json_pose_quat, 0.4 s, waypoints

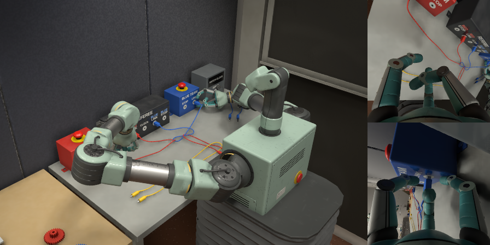R 672 -422 45, 70 69 -19, -29 3 -96, 40, tips 0 -30 140, 26 20 147, 18 -10 95. L 515 195 166, 44 -24 -87, 75 -43 50, 33, tips 0 -29 102, 20 -11 147, -19 -11 147. Base. Camera -475 934 1027, 58 -63 -53, -73 -68 1
{"right": {"position": [0.672, -0.422, 0.045], "rotation": [0.610, -0.673, 0.380, -0.178], "gripper": 0.040, "thumb": [0.000, -0.030, 0.140], "index": [0.026, 0.020, 0.147], "middle": [0.018, -0.010, 0.095]}, "left": {"position": [0.515, 0.195, 0.166], "rotation": [0.222, 0.837, 0.483, 0.132], "gripper": 0.033, "thumb": [0.000, -0.029, 0.102], "index": [0.020, -0.011, 0.147], "middle": [-0.019, -0.011, 0.147]}, "base": [0.000, 0.000, 0.000]}

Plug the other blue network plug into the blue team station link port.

{"right": {"position": [0.653, -0.441, 0.053], "rotation": [0.613, -0.672, 0.374, -0.182], "gripper": 0.045, "index": [0.041, 0.013, 0.145]}, "left": {"middle": [-0.020, -0.012, 0.147]}}
